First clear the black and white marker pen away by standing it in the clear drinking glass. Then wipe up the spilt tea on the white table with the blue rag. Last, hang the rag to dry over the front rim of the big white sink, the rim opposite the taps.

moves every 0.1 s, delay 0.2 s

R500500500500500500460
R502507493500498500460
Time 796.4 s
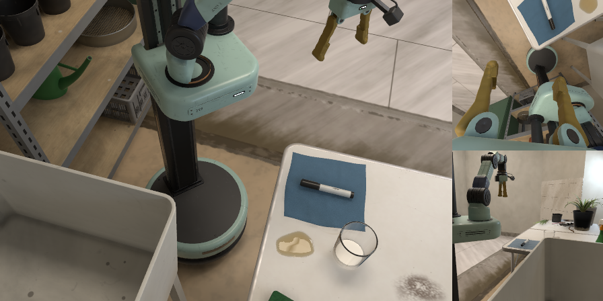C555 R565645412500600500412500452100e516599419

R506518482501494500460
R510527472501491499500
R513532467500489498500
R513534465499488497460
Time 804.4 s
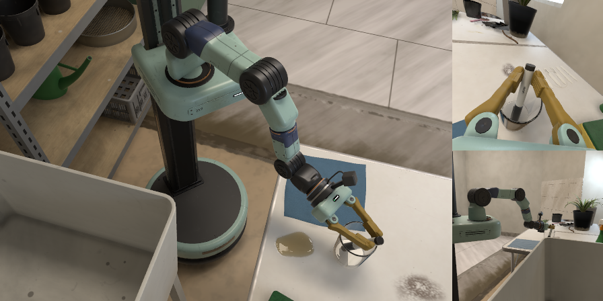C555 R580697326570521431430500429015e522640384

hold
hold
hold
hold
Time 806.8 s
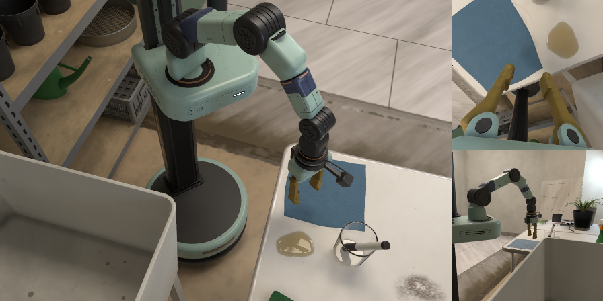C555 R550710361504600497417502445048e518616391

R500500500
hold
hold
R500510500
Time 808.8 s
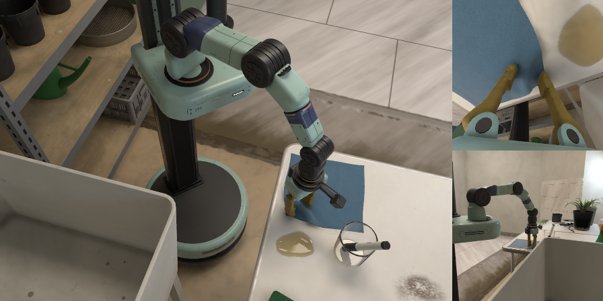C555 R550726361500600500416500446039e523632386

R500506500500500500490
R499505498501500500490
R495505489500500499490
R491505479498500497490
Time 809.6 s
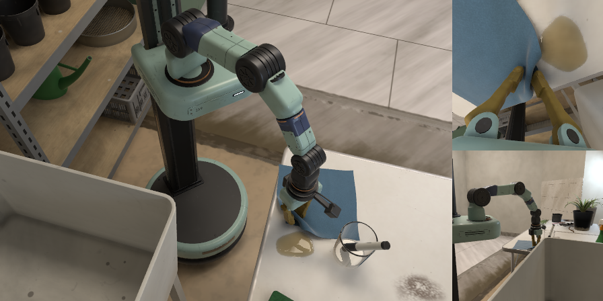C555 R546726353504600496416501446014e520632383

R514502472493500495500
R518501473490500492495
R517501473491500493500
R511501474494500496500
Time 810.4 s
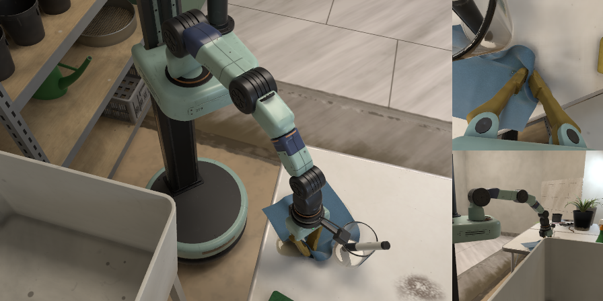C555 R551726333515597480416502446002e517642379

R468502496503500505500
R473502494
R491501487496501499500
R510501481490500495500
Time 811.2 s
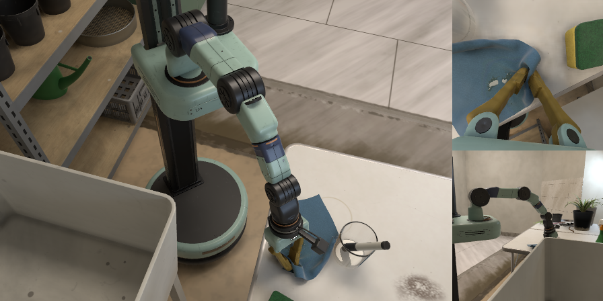C555 R542726324518594470416499446002e511639375

R494501490498500500500
R478501499500500502500
R470502504504501505500
R470502504507501507500
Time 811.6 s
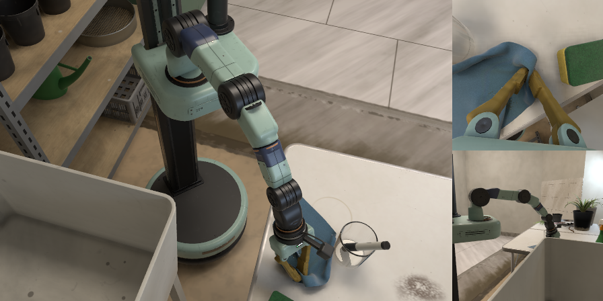C555 R544726318522590463416498446002e511642375

R480502500
R494501495499500501500
R510501490493500496500
R522500487489500493500
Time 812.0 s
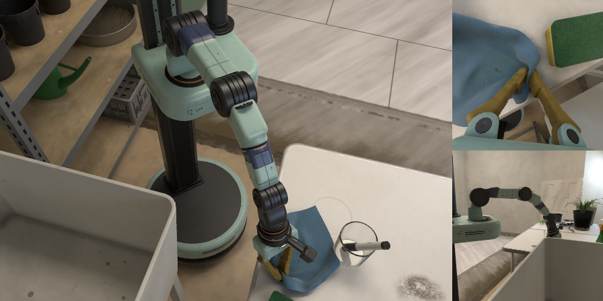C555 R534726319516593468416496446002e507639373

R528500486489500493500
R526500486492499494500
R506501494497500498500
R484501503501500502500
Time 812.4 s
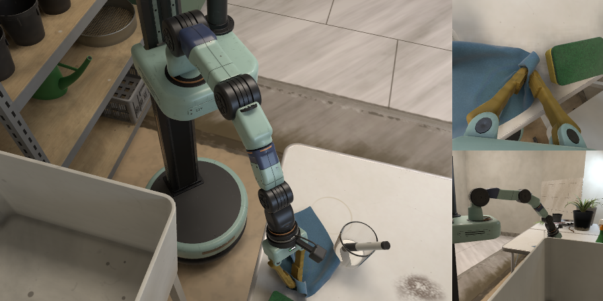C555 R543726314524586456415496447002e509642374

R472502507506500505500
R470502508510501507500
R478502506508501506500
R489502501
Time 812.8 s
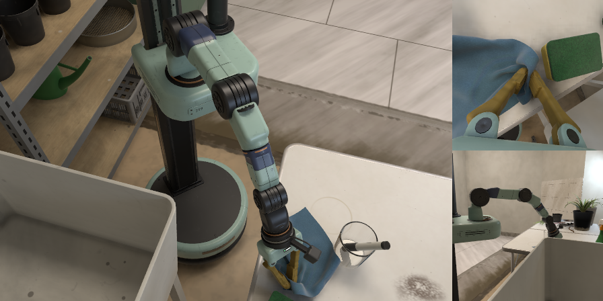C555 R537726315521589459416496447002e508641374

R507501495496500498500
R521500491490500494500
R529500488490500493500
R527500489493499494500
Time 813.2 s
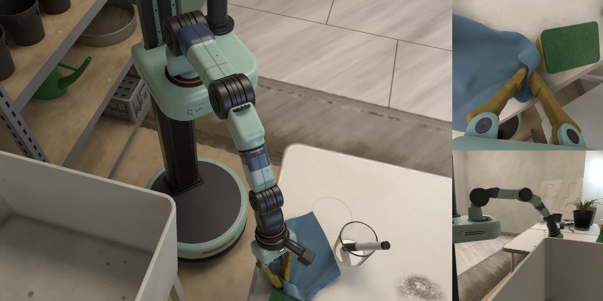C555 R536726314520589459415495447002e507640373

R509501496
R490501504501500501500
R477502508506501505500
R470502510510501508500
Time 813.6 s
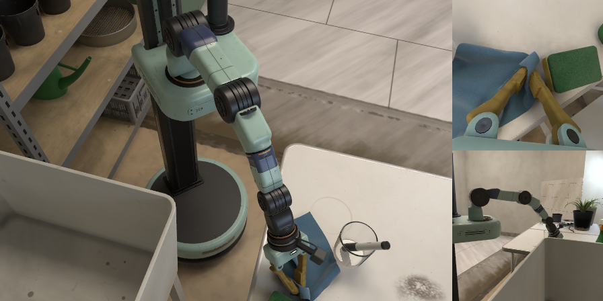C555 R542726311526584452415496447002e509644374

R469502511511501508500
R471502510509500507500
R482502507506500504500
hold
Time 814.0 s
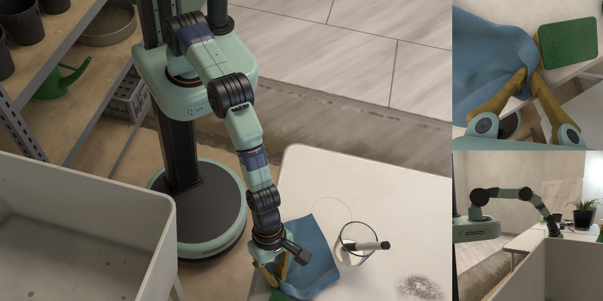C555 R531726315517591463415494447002e506639373

hold
R499501500500500501500
hold
hold
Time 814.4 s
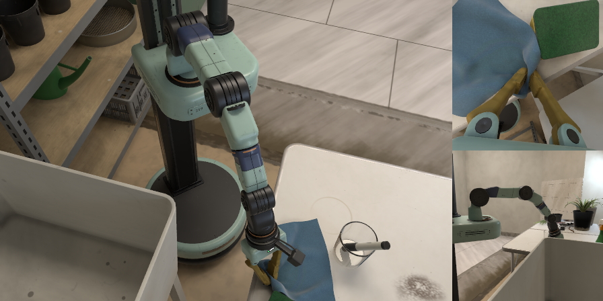C555 R528726317515593466416494447002e504638372

hold
hold
hold
R498487502
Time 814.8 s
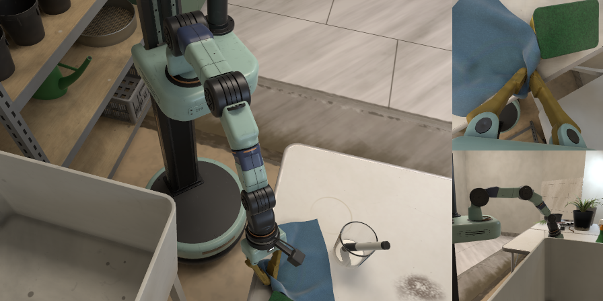C555 R528726317515593466416494447002e504638372

R496470504500499501500
R495457506501495503500
R494451507501491505500
R494448508501487506500
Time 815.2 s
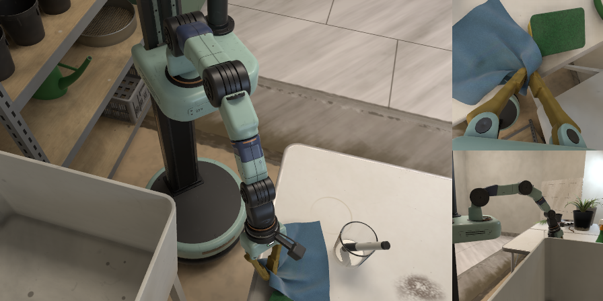C555 R527718318514593466416493446002e504632373

R493446509502484507500
R490446512502483507500
R488447515501483507500
R485450519502484507500
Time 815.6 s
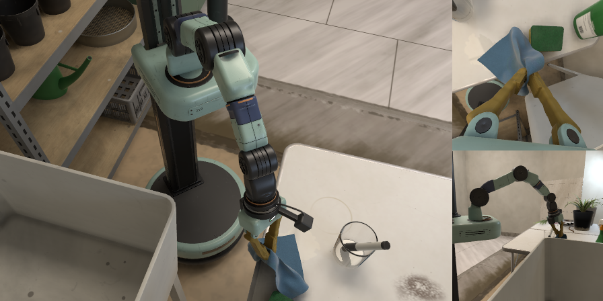C555 R524696321513594469430487430002e501615379

R481453523503484507500
R477458529505485507500
R473464534506486508500
R469473539509487508500
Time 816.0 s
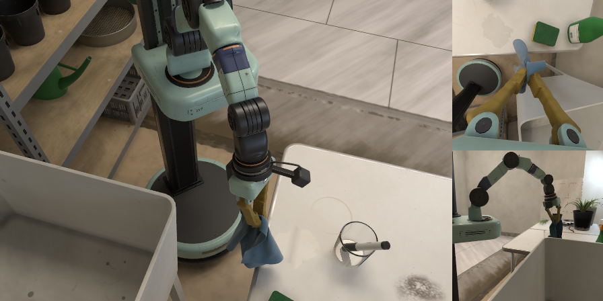C555 R517675330510596474449483416002e496602389

R465481541512488508500
R461486540514490507500
R457490538515493506500
R454493534511496504500
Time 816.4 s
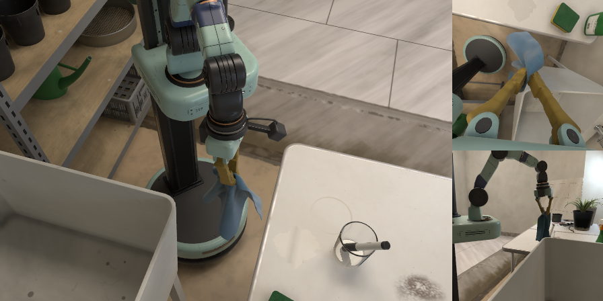C555 R504664346504599487467489406002e490594400

R451496529
R448499525
R447502521502500501500
R446504517
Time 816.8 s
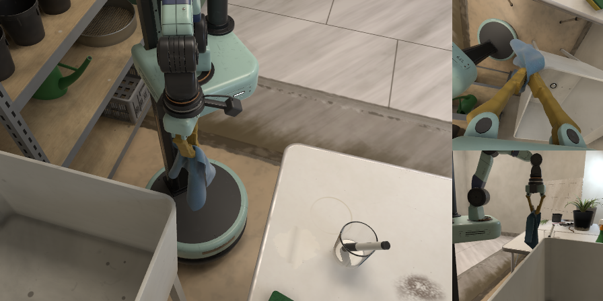C555 R484662359501600499472499404002e484590408

R446505515501500502500
R448505514
R452505514
R460504512
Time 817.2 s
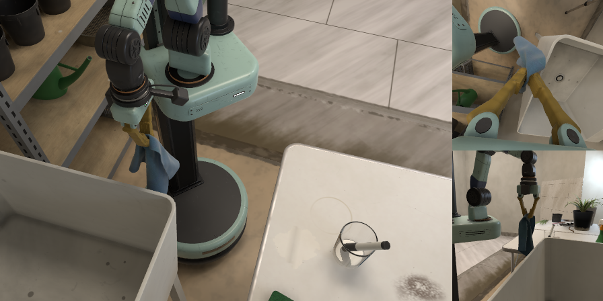C555 R461664366502600500472500404002e479590412

R468503509
R481501505
hold
hold
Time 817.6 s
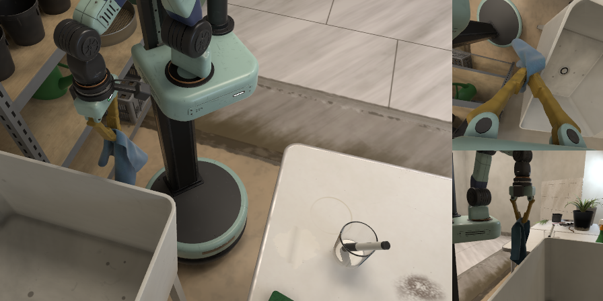C555 R446665371501600500472500404002e474591410

hold
hold
hold
hold
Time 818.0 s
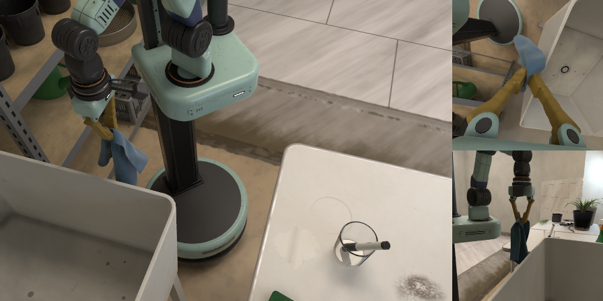C555 R445665371500600500472500404002e474591410

hold
hold
hold
hold
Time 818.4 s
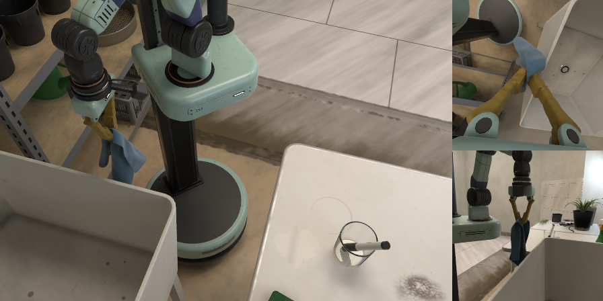C555 R445665371500600500472500404002e474591410

hold
hold
hold
hold
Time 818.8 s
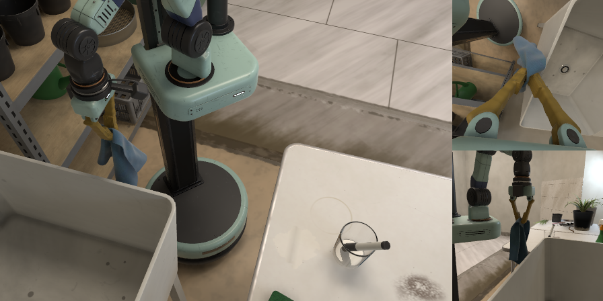C555 R445665371500600500472500404002e474591410

hold
hold
hold
hold
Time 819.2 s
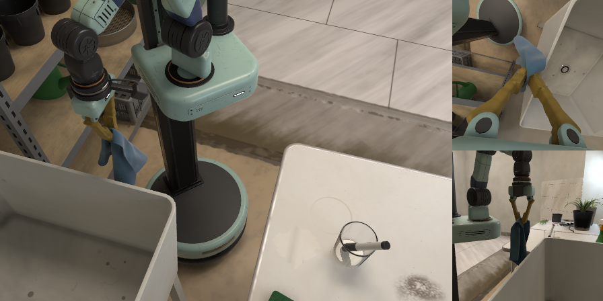C555 R445665371500600500472500404002e474591410

hold
hold
hold
hold
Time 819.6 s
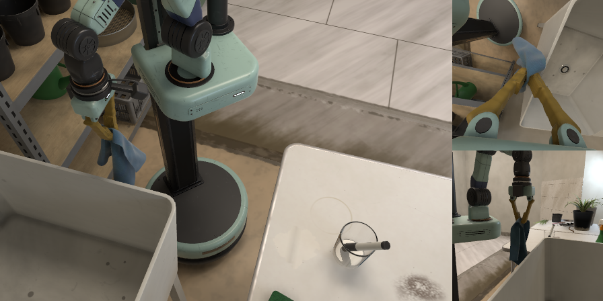C555 R445665371500600500472500404002e474591410

hold
hold
hold
hold
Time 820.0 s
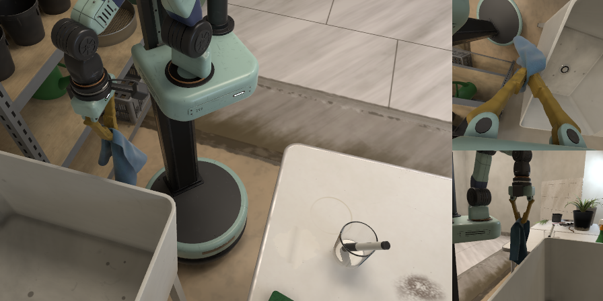C555 R445665371500600500472500404002e474591410

hold
hold
hold
hold
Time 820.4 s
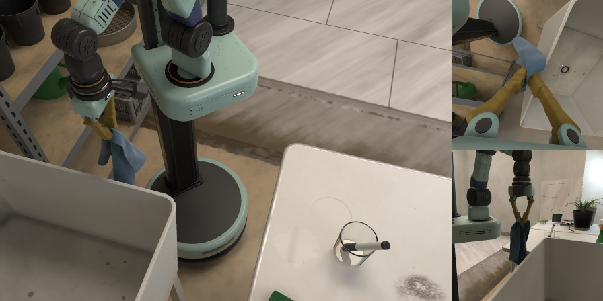C555 R445665371500600500472500404002e474591410

hold
hold
hold
hold
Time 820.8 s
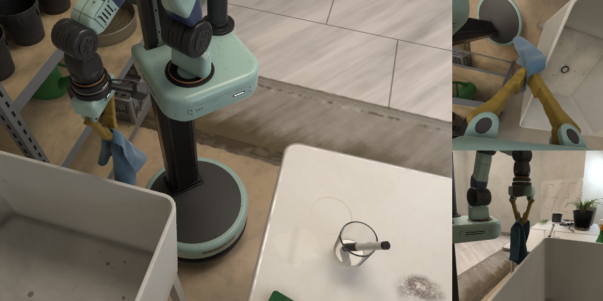C555 R445665371500600500472500404002e474591410

hold
hold
hold
hold
